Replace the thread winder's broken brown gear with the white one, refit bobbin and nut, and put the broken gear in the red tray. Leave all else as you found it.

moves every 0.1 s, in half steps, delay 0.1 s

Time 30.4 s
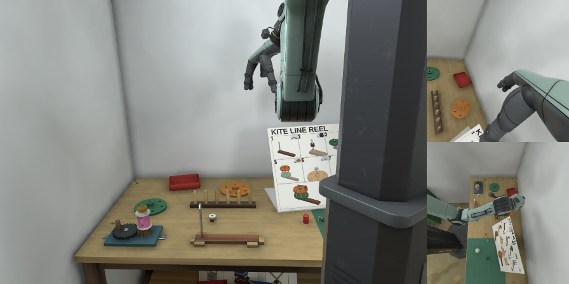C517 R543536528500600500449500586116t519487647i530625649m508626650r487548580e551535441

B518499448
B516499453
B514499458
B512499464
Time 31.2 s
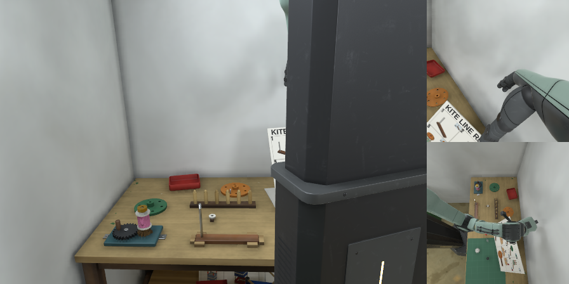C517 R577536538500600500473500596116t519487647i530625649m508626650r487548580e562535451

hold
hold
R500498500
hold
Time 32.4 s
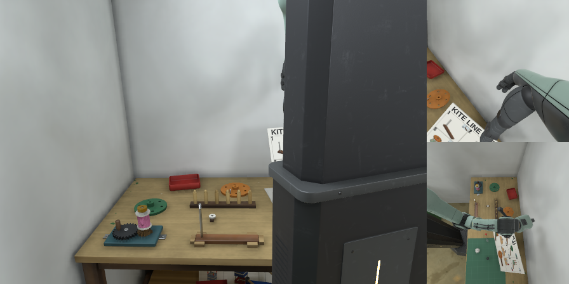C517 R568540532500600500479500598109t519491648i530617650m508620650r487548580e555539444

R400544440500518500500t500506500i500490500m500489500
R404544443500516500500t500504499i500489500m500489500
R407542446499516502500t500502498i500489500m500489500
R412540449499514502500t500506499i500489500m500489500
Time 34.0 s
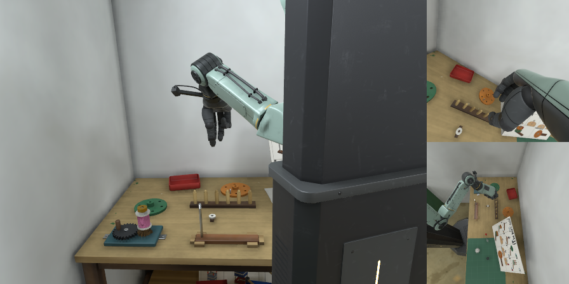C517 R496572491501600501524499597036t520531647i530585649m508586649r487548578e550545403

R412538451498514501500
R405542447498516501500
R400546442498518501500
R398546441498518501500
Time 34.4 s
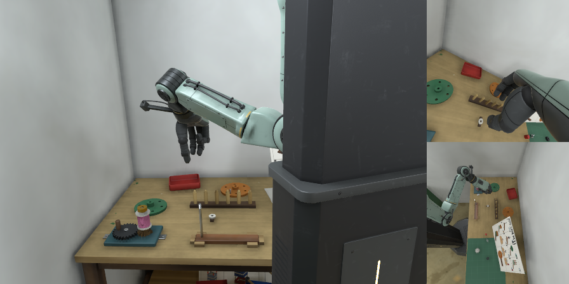C517 R474582479501600501537499593050t519522649i531591650m508591650r487548580e539545412

R397544443498516501500
R399544444498516501500
R406542448498518501500
R421540456497524503500
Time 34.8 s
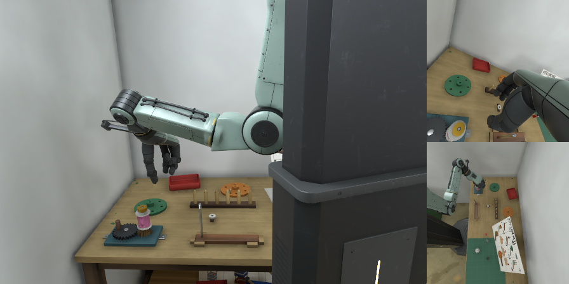C517 R454591468501600502548498588050t519522649i531591650m508591650r487548580e525544415

R441536467495528503500
R466530480496528501500
R486520492498524501500
R496510499
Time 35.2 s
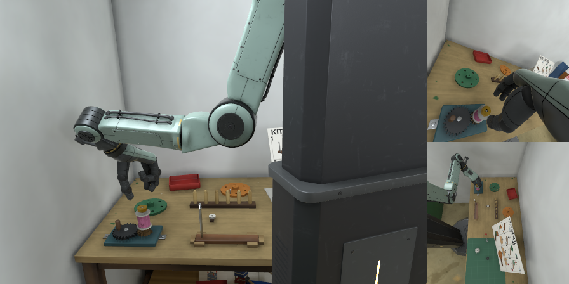C517 R440600460501600501564499577050t519522649i531591650m508591650r487548580e508539417

hold
R502498501500500500500
hold
hold
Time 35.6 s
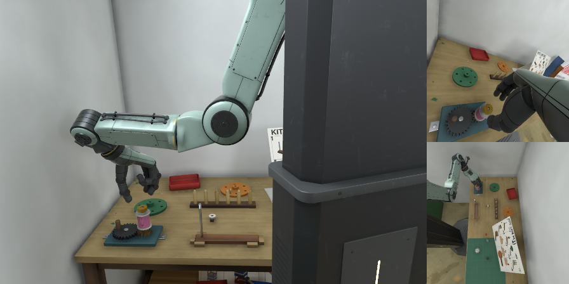C517 R440601460500600500568500573050t519522649i531591650m508591650r487548580e506539418

hold
hold
R499504502500512500500t500503500i500498500m500497500
R499510502500526500500t500506500i500495500m500494500
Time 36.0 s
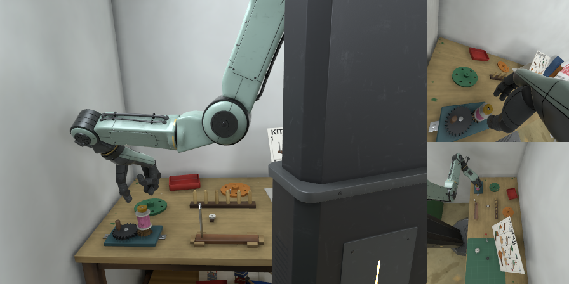C517 R440601460500600500568500573050t519522649i531591650m508591650r487548580e506539418

R499514504498538499500
R501518504498548499500t500504500i500495500m500496500
R501522504500550500500t501509498i499496499m500495498r500500499
R501524504500548500500t500499500i500499500m500499500r499500500
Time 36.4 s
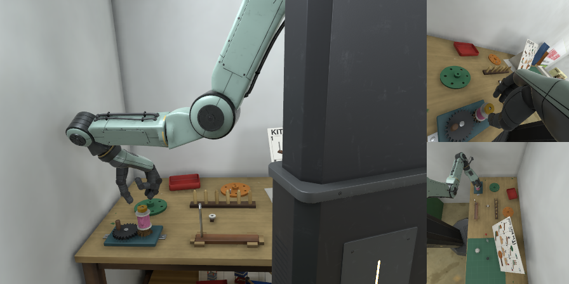C517 R440604460500600500586500551039t519527649i531586650m508585650r487548580e499535421

R501524504500540500500t500503500i500498500m500498500
R501524502500532500500t501510498i500494499m500495499r500500497
R499524502498522499500t500501500i500499500m500499500r501500500
R499520502498514501500t500496500i500502500m500502500
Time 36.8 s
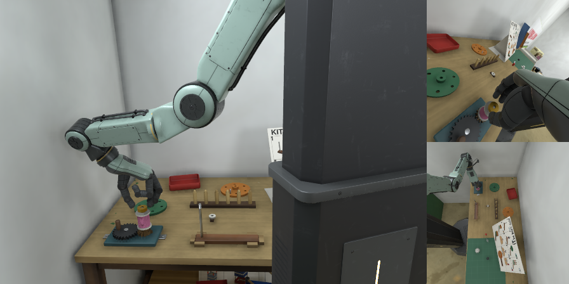C517 R440610461500600501598499522031t520532648i531582650m508581650r486548579e490530426

R502512501499508502500t499492502i500504501r500500502
hold
hold
hold
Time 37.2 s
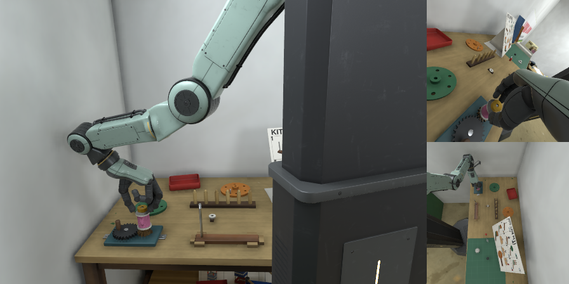C517 R440613461500600500599500515036t519529649i531584650m508583650r487548579e488529428

Rt500504500i500498500m500499500
Rt500507500i500495500m500495500
Rt500507500i500492500m500492500
Rt500506500i500495500m500496500
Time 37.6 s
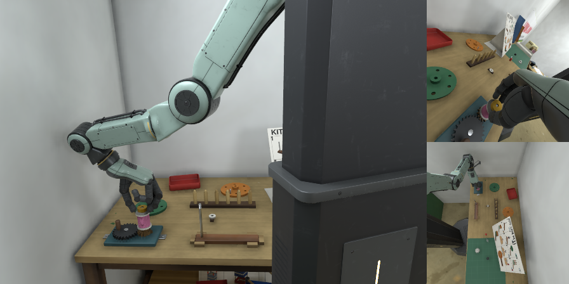C517 R440613461500600500599500515029t519533649i531581650m508581650r487548579e488529428

Rt500505500i500495500
Rt500505498i500498499m500498499
Rt501515495i499493498m500492497r500500497
Rt502519493i499491497m500490496r500500496
R500498500500496500500
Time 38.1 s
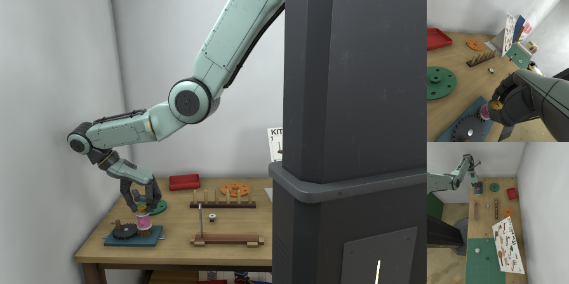C517 R440613461500600500599500515022t519536649i531577650m508578650r487548579e488529428

R500498500500478500500r500500497
R500498500500458500500i498491498r500500497
R502498499500436500500t501517495m500490497r500500497
R500498500500420500500t499519494i498490497r500501497
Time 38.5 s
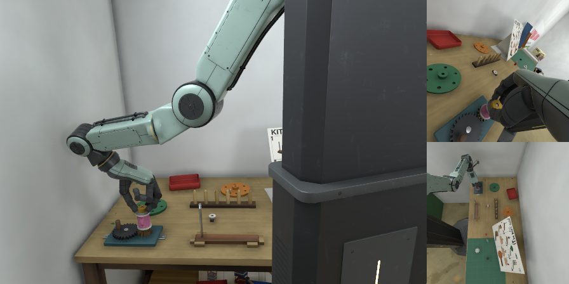C517 R440613461500600499593500537019t523538648i531576650m508577649r487549574e495533423

R499498502501412502500t496522493i498488496m500490496r500501497
R500500500501410502500t494524491i498487495m500488495r500501497
R503500497502410501500r500501497
R503500497502412501500t492523492i499491497
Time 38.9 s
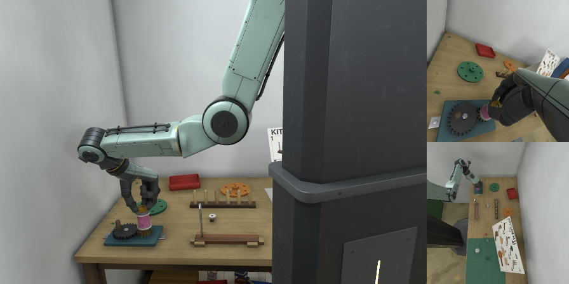C517 R440613461500600499557500582016t527540648i530573649m507576649r487550570e509540417

R505500497499414502500t490522492r500501498
R506500500499418502500
R506500500501424502500t491523491m500487494r500501499
R508500500499432502500
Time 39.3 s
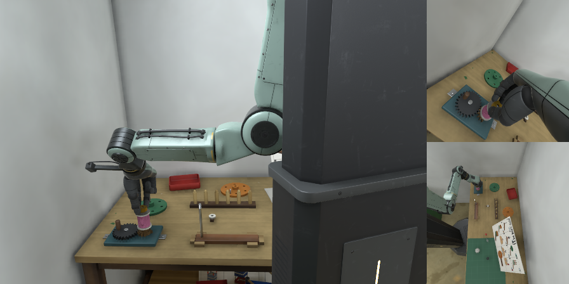C517 R440613461501600500487500599016t525539648i531571648m508576649r487551568e533545413

R508500502499440502500t492523491i499494498
R507500504499446502500
R507500504499448502500
R507500506499450502500
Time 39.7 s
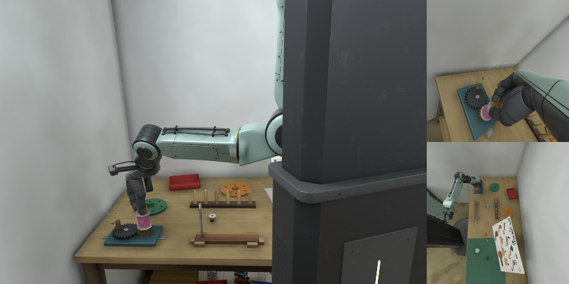C517 R440613460501600500449501586016t523539648i531571648m508577649r486551567e541545411

R507500506499454502500
R507500506500456500500t492523491
R506500508500456500500
R504500507498456501500
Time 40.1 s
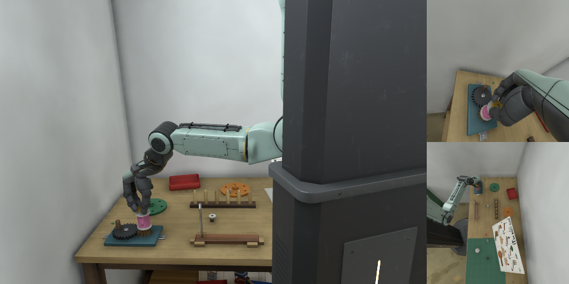C517 R440613460501600501418500558016t523539648i531571649m508577649r486551567e545545409

R504500509498456501500
R504500509499456502500
R501500511500456500500t491523491i498495498m500485494
R501500511498454499500
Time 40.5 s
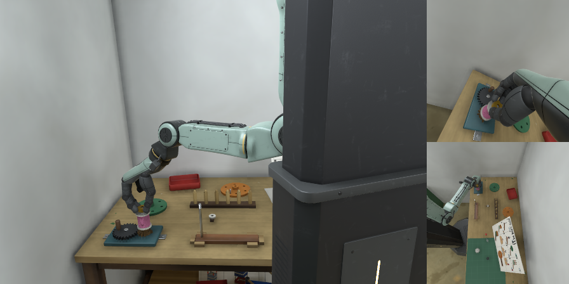C517 R441613460500600500405500530016t522540648i531571649m508578649r486551567e544545410

R501500511498450499500
R499500512498446499500
R499500512498446501500
R497500512498440501500
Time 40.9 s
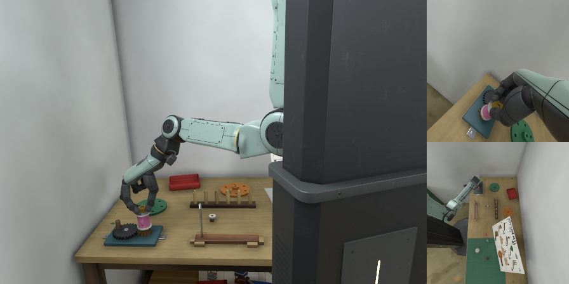C517 R441613460501600500400501492017t521540648i531572648m509578650r486551567e538545414

R494500513500432500500
R494500513500426500500
R492500512499418498500t502524491i498492497m499486495
R491500512499412498500
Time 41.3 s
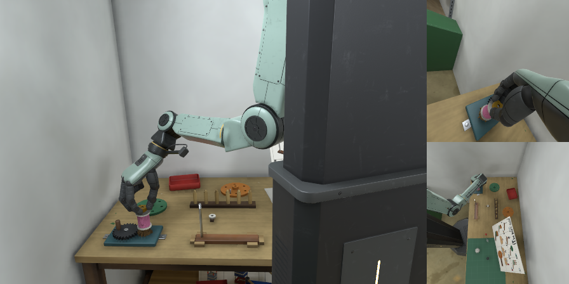C517 R442613460499600501422500437017t520540648i531572648m509578650r486551567e523542428

R489500509498410499500
R492500508499408498500
R492500506499406498500t495522492i498490497
R491500504499406498500
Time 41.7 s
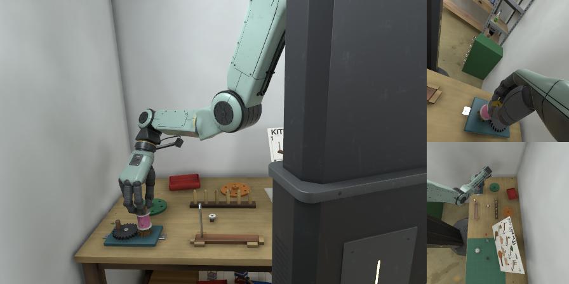C517 R442613461499600501482501402016t526541648i531573649m508577649r486551567e505534441

R491500502499416498500t494522492
R492500500499434498500
R492498500501458498500t493522492
R494500498500482500500
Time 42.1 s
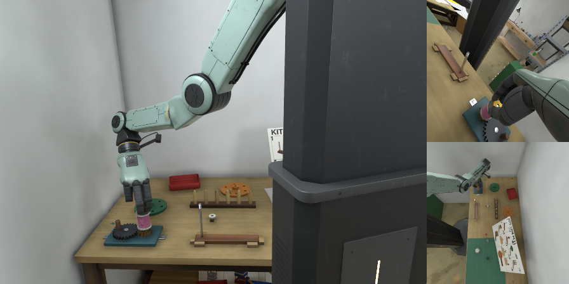C517 R442613462500600500534500406016t526541648i531573649m508577649r486551567e493527444

R494500498500496500500
Rt492522491m500487495
hold
Rt496511497i499495499m500493498
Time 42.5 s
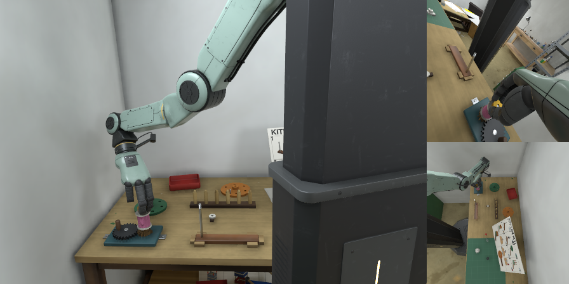C517 R442613462500600500542500409016t524541648i530572649m508578650r486551567e491525444

Rt501500500i500501500m500499500
Rm499500500
R493500496500500500500t501500500i500501500m500501500
R495500496500504500500t499499500
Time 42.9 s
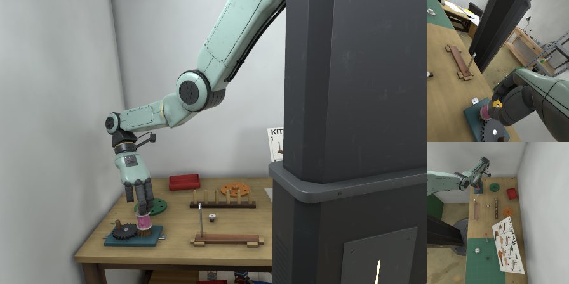C517 R441613462500600500542500409019t525539648i531574649m508579650r486551567e491525444

R495502496500510500500i499501500m500501500
R497502497498524499500t498495500i499504500m500505500r500500501
R499500498498540499500t495491500i499507500m500506500r500498506
R499500498500558500500t493490500i499507500m500504500r500499506
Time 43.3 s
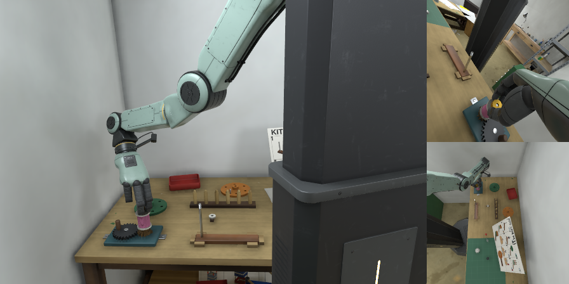C517 R441613462500600500531500405026t525536648i531578650m508582650r486551568e494527444

R500502500500578500500t495494500m501500500r500499506
R504502499500590500500t498499500i500501500m500498500r500499506
R505500497499596502500m500498500r500499505
R503500497499594502500r500499504
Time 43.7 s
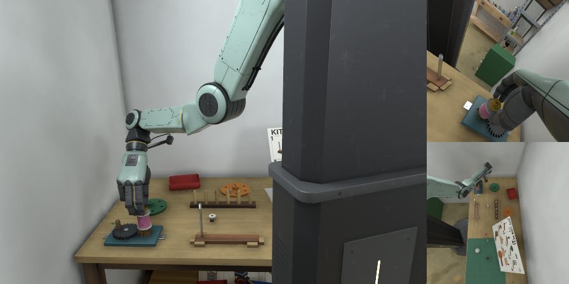C517 R441613462501600501481501402037t519528648i530584650m508584650r487550575e506534440

R502500499498592501500
R501500498499590502500
R501502498499586502500r500500501
R503500497499580502500
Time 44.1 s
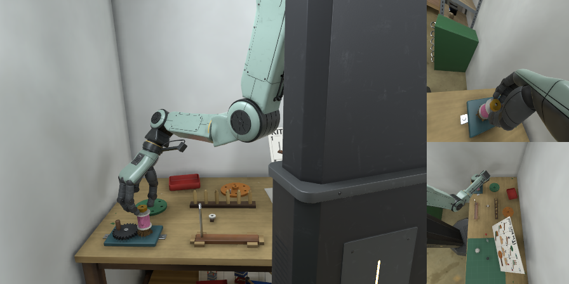C517 R441613462501600500422501438035t520529648i530583649m508583650r487549579e524542427

R503500497499572502500
R501502498500562500500
R499502498502556501500
R499500498502554501500
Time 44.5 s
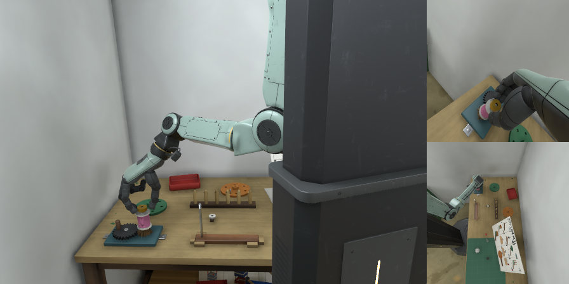C517 R441613461501600499401501488035t520529648i530583649m508583650r487549580e536545416

R501500498499552502500
R501502498499548502500
R501502498502544501500
R501502498502544501500
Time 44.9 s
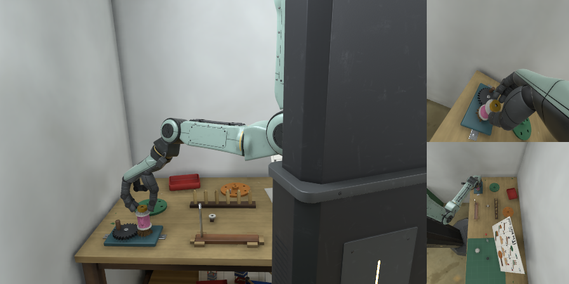C517 R441613461500600499405500531035t520529648i530583649m508583650r487549580e544545410

R498500499500544500500
R501502498501544498500
R501500498501544498500
R500500500500544500500
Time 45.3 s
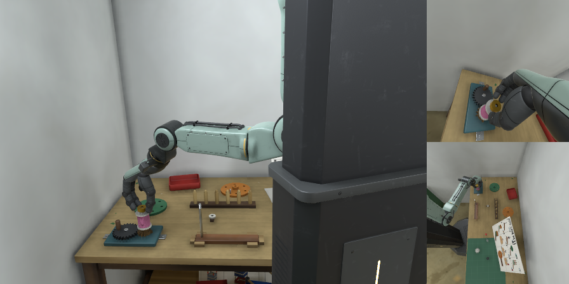C517 R441613461500600500419500558035t520529648i530583649m508583650r487549580e545545410

R498500499500546500500
R498500499500550500500
R498500499500554500500
R498500499500554500500
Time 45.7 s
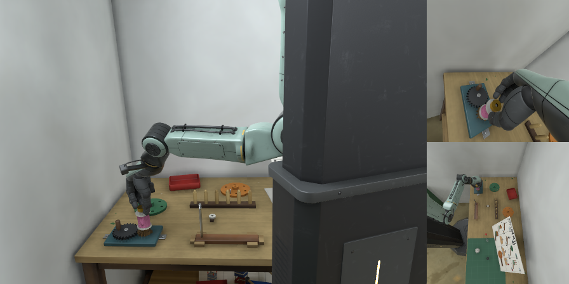C517 R441613461500600500449500586035t520529648i530583649m508583650r487549580e541545411

R498502499501558498500
R498500499501566498500
R498500499501572498500
R498500499498578499500
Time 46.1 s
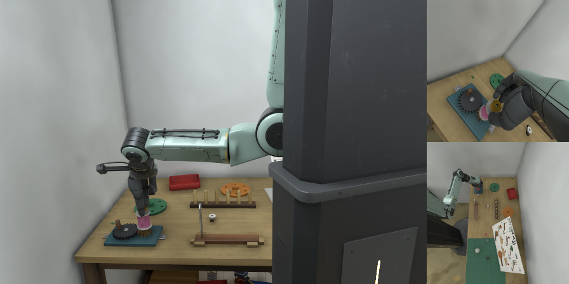C517 R441613461499600500488500599035t520529648i530583649m508583650r487549580e533545413

R498500501498584499500
R498500501499588498500
R498500499497590497500
R498500499497590497500
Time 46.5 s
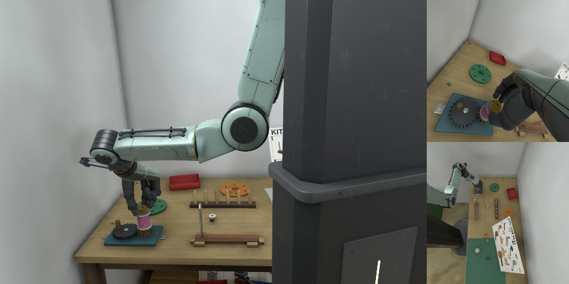C517 R440613461499600501556500583035t520529648i530583649m508583650r487549580e508539418

R499500502497590497500
R499498502497586497500
R499498502498570499500
R500498500498548499500
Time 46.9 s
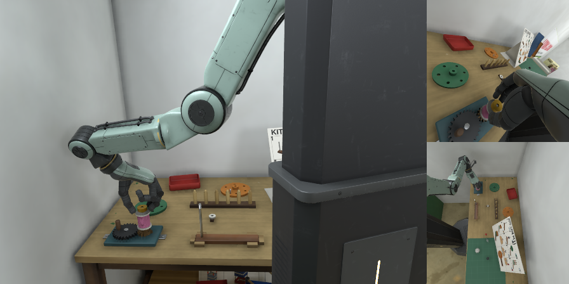C517 R440613461500600501593500537035t520529648i530583649m508583650r487549580e493532424

R502498499496524499500
hold
hold
hold
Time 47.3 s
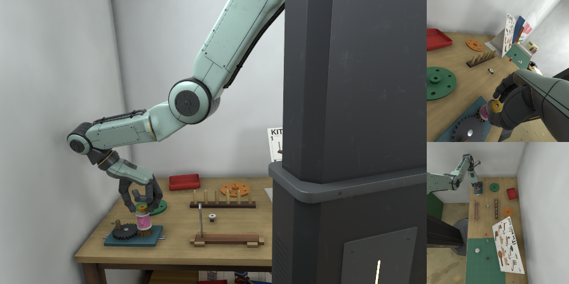C517 R440613461500600500599500515035t520529648i530583649m508583650r487549580e488529428

Rt500502501m500497500
Rt500505501i500496501m500495500
Rt500505500i500492501m500495500
R500500500t500506499i500491500m500495499
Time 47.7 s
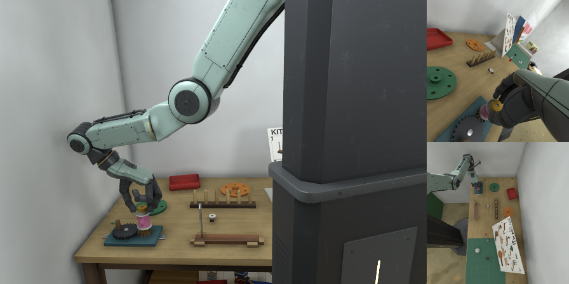C517 R440613461500600500599500516030t520532649i530581650m508580650r487549580e488529428

Rt500506500i500495500m500495500
Rt500502499i500498499m500499499
Rt501512497i499493498m500495498r500500498
Rt502522492i498488496m500490495r500500496
R500500500500494500500t502527490i498485495m500487494
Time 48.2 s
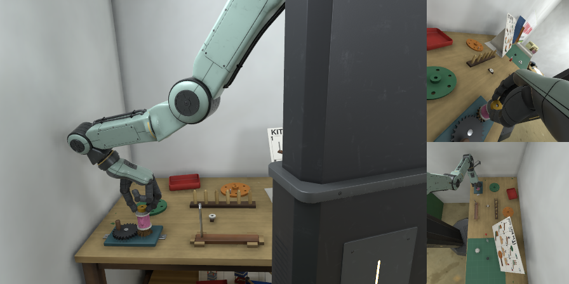C517 R440613461500600500599500516022t520536649i531576650m508577650r487549579e488529428

R500498500500476500500t502526491m499488495r500500496
R501498498500454500500m499487495r500500497
R501498498500432500500r500500497
R501498498500418500500r500501497
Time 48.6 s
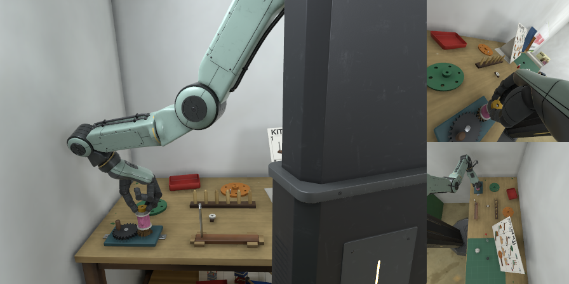C517 R440613461500600499592500540020t520537648i531575650m508577649r487549574e492531425

R501498498501412502500r500501497
R502498499501410502500
R502498499502410501500r500501497
R502500499502412501500
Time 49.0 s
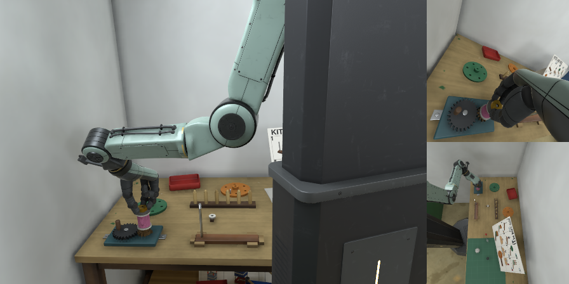C517 R440613461501600499539500592020t520537648i531574650m508576649r487550570e515542416

R502498499501414502500
R502498501499420502500r500501498
R504498501499426502500
R504498501501432502500
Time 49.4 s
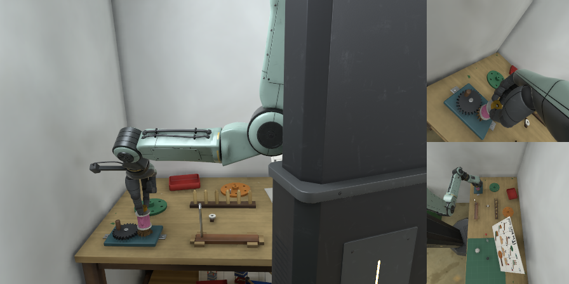C517 R440613461501600499485501599020t520537648i531574650m508576649r487551568e530544414

R502498501501440502500
R502498501499446502500
R501498502499446502500
R501498502499450502500
